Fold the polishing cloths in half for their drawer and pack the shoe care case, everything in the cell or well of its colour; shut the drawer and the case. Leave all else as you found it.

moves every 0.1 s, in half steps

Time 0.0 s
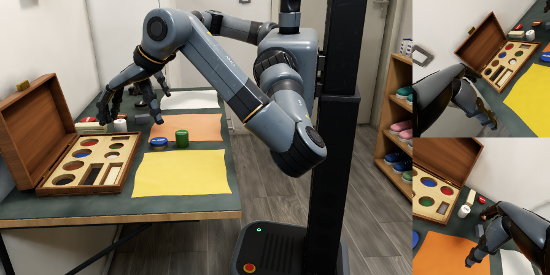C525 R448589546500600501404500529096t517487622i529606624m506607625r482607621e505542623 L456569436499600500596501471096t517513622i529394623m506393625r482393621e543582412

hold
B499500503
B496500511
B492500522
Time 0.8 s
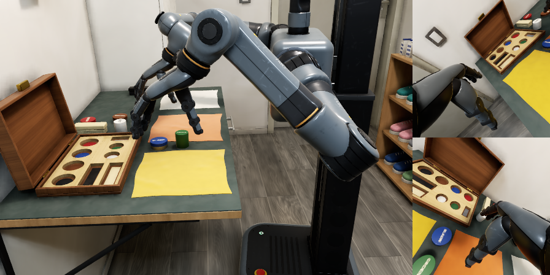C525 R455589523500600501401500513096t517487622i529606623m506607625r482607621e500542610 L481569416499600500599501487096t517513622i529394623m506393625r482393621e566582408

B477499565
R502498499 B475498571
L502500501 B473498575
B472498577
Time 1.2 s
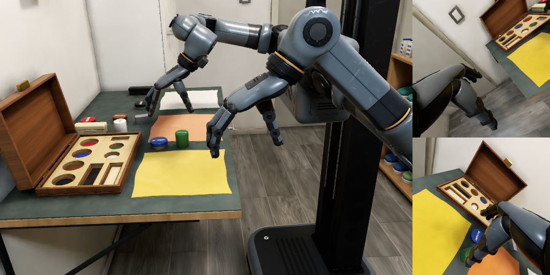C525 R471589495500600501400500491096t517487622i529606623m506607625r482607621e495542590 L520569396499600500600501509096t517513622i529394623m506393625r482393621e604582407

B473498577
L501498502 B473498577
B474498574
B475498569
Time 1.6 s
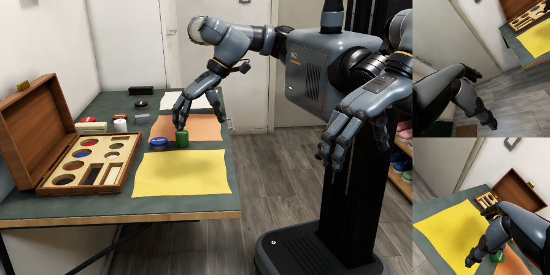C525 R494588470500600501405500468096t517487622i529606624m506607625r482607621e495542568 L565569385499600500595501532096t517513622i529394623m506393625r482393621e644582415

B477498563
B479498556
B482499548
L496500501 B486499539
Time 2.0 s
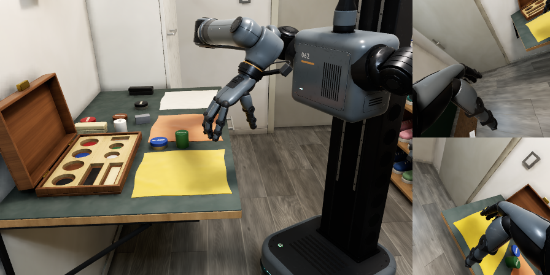C525 R515588456499600501412500453096t517487622i529606624m506607625r482607621e499542551 L598569384499600499588501548096t517513622i529394623m506393625r482393621e673582428

B489499530
R496502501 B493499520
B497499509
R495500503 L496498501 B497499498
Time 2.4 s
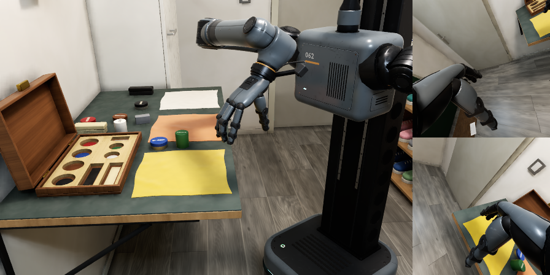C525 R521588453499600501414500448096t517487622i529606624m506607625r482607621e501542546 L608569385499600499585501552096t517513622i529394623m506393625r482393621e683582434

L494500500 B491500485
B483500469
L503496505 B476500454
R503498505 L501496504 B470501442
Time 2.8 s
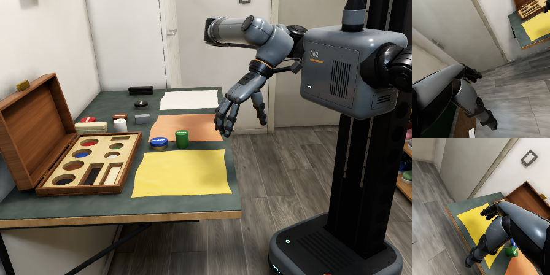C525 R520588466500600501410500456096t517487622i529606623m506607625r482607621e508542558 L600569390499600499590501544096t517513622i529394623m506393625r482393621e681582432

R499500504 B465502431
B462503424
R501498502 B461503423
B460503425
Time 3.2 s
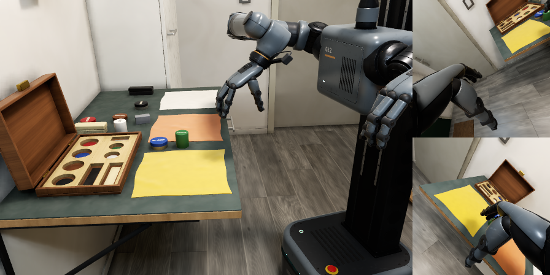C525 R522589497500600501403500477096t517487622i529606623m506607625r482607621e529542588 L583569405499600500597501523096t517513622i529394623m506393625r482393621e672582428

L500500500 B462503429
B466503435
B470502445
L499502498 B476502459
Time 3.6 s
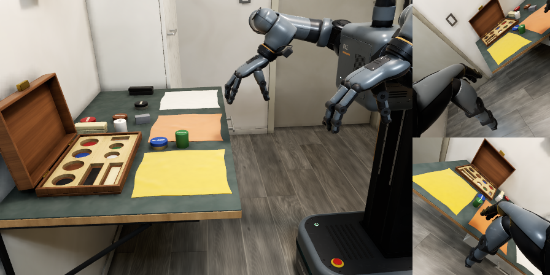C525 R529588521500600501400500496096t517487622i529606623m506607625r482607621e555542611 L573569420499600500600501505096t517513622i529394623m506393625r482393621e663582426

B484501472
R499500496 L501502496 B492501486
R497502495 L501502498
hold
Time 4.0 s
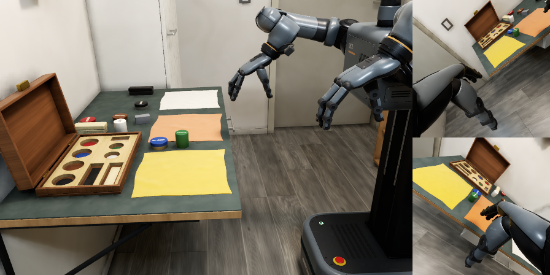C525 R532589526500600501400500500096t517487622i529606623m506607625r482607621e563542616 L571569423499600500600501501096t517513622i529394623m506393625r482393621e661582426

hold
L500498500
hold
hold
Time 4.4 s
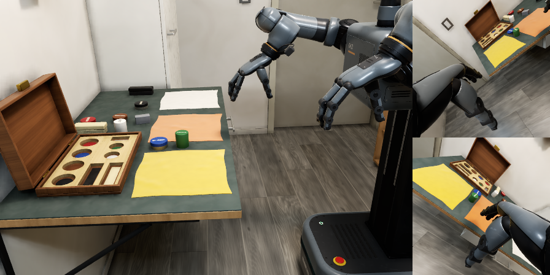C525 R532588525500600501400500499096t517487622i529606623m506607625r482607621e563542615 L571569422499600500600501501096t517513622i529394623m506393625r482393621e661582426

B500500500
hold
R502504499496502499500
R504510493489504495500
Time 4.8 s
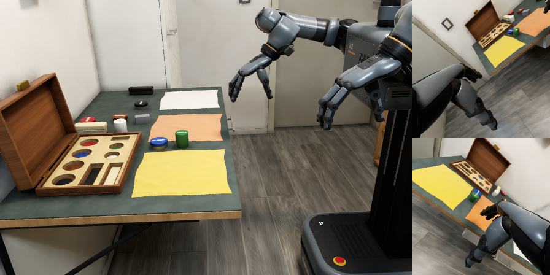C525 R532589525501600499400501500096t517487622i529606623m506607625r482607621e563543615 L571569422499600500600501501096t517513622i529394623m506393625r482393621e661582426

R504516486481508493500
R507522483476512489500
R510526478469514485500
R513528474461518483500
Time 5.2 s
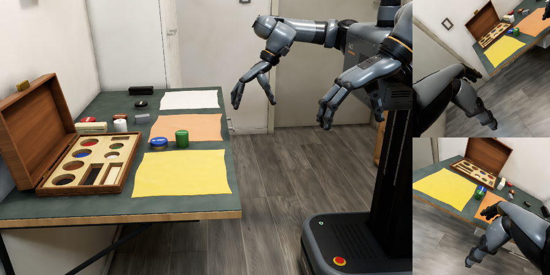C525 R534594520509597478401512509096t517487622i529606623m506607625r482607621e562549618 L571569422499600500600501501096t517513622i529394623m506393625r482393621e661582426

R514530473456524478500e502548523
R514530471451528473500e504550524
R518528470444532469500e509558527
R518524470439538463500e514570533
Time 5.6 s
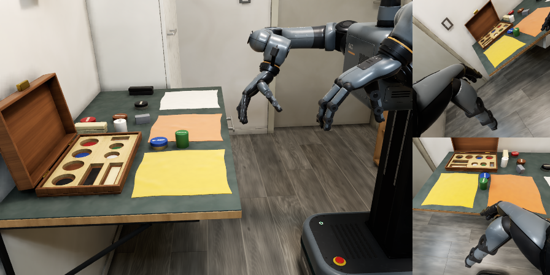C525 R538600512519577439410539521096t517487622i529606623m506607625r482607621e563561623 L571569422499600500600501501096t517513622i529394623m506393625r482393621e661582426

R515518473437542456500e518572532
R514514479437546450500e524576533
R510508484434550443500e532582533
R506506493432554436500e540582536
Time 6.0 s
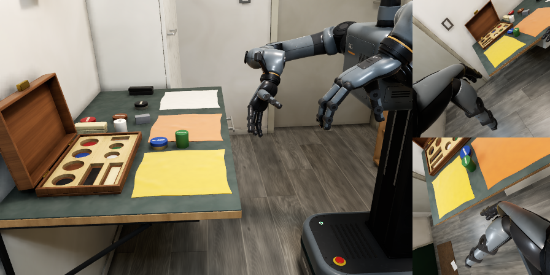C525 R541601506512530405444581519096t517487622i529606623m506607625r482607621e569577630 L571569422499600500600501501096t517513622i529394623m506393625r482393621e661582425

R501504502430556430500e548580538
R494502515429556425500
R488502528428558421500e565576536
R485504540429558417500e571568536
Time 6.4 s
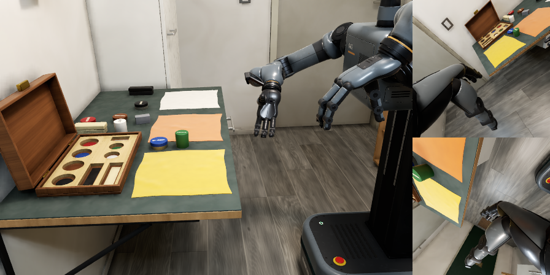C525 R538600510470482406501598480096t517487622i529606623m506607625r482607621e581595638 L571569422499600500600501501096t517513622i529394623m506393625r482393621e661582425

R485508550426556414500e578566533
R484514560424552413500e587562531
R483520570423550415500e592556529
R485526579423550417500e594548527
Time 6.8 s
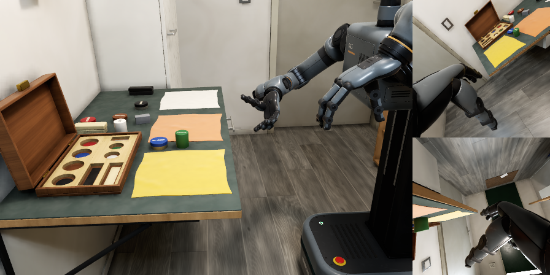C525 R532603526421474444536555424096t517487622i529606623m506607625r482607621e599608645 L571569422499600500600501501096t517513622i529394623m506393625r482393621e661582426

R489530586422546419500e597540524
R497532590421544425500e600530520
R503534592421542431500e599520518
R507534591419540437500e595514515
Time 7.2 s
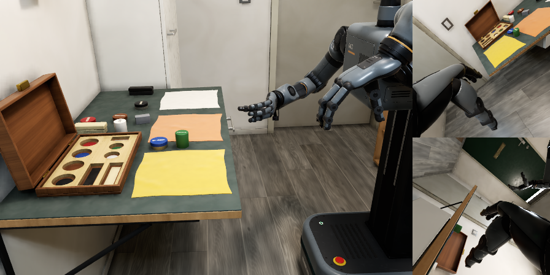C525 R531611547402505481518482403096t517487622i529606623m506607625r482607621e621615650 L571569422499600500600501501096t517513622i529394623m506393625r482393621e661582426

R511534592421540446500e593508510
R515534591426540453500e589502507
R520530588430536461500e583496506
R523528585433534466500e580494503
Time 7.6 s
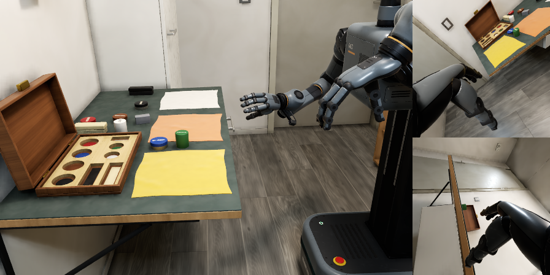C525 R534619568406535498477433429096t517487622i529606623m506607625r482607621e640615653 L571569422499600500600501501096t517513622i529394623m506393625r482393621e661582426

R525524579437532473500e572490501
R526522573444532479500
R528518567450528485500
R525514561457526489500
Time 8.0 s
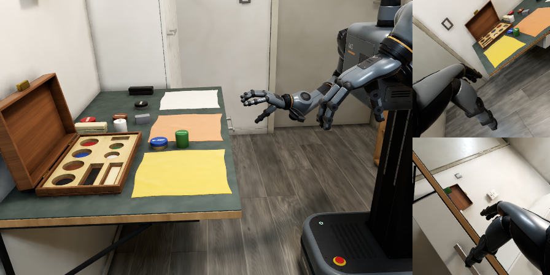C525 R541624584413549500453417470096t517487622i529606623m506607625r482607621e655612654 L571569422499600500600501501096t517513622i529394623m506393625r482393621e661582426

R523512552463522492500
R520508543469518494500
R516506533476516496500
R514506526484512498500
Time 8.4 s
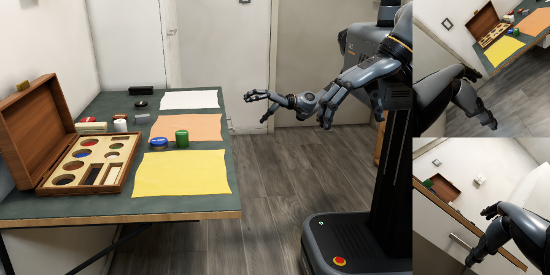C525 R545626593415553500447415496096t517487622i529606623m506607625r482607621e664609653 L571569422499600500600501501096t517513622i529394623m506393625r482393621e661582426

R508504517490508499500
R504500507e501496502
hold
R500500500500500500500
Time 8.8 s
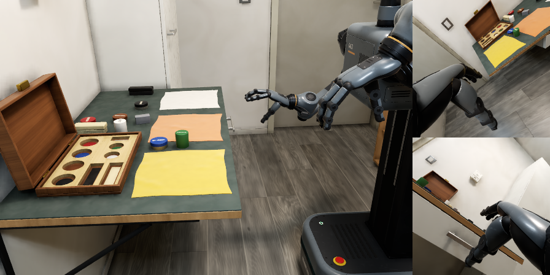C525 R546626595415553500447415500096t517487622i529606623m506607625r482607621e665608653 L571569422499600500600501501096t517513622i529394623m506393625r482393621e661582426

hold
hold
R494504500t500504501i500496501m500495500r500495500 L496500514500502500500
R490510499499500502500t500510502i499490501m500489500r501489500 L490502528500506500500
R484516500500500506500t500511501i499489501m500488500r501488500 L484502545500510500500
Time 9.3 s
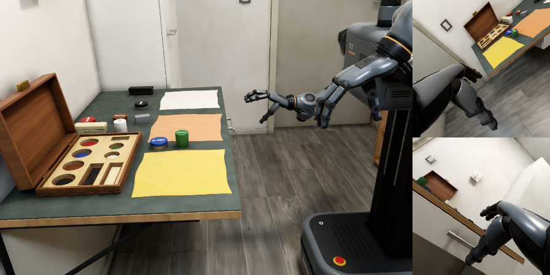C525 R545627595415553500447415500094t517491623i529601625m506602625r482602621e664609653 L570569425499600500600501499096t517513622i529394623m506393625r482393621e661582425

R477518500500500506500t500512501i499488500m500488500r501488500 L482504559500514500500
R471524499500500506500t500511500i499488500m500488500r501488500 L479504573500516500500
R469528500500500508500t500512500i499488500m500488500r501488500 L475502580500518500500
R468528502500500508500t500511500i499488500m500488500r501488500 L471504585500518500500
